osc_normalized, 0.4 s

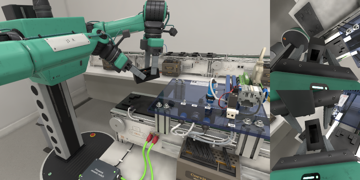R 541 21 223, 55 49 -68, 67 -75 0, 50. L 573 52 240, -10 -7 -99, 67 -74 -1, 75. Camera 821 -498 426, -47 78 -42, 87 48 -8

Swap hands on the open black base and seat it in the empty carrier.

[0.000, 0.000, 0.000, 0.000, 0.000, 0.000, 0.27, -0.007, -0.010, -0.067, -0.005, 0.004, -0.012, -0.16]
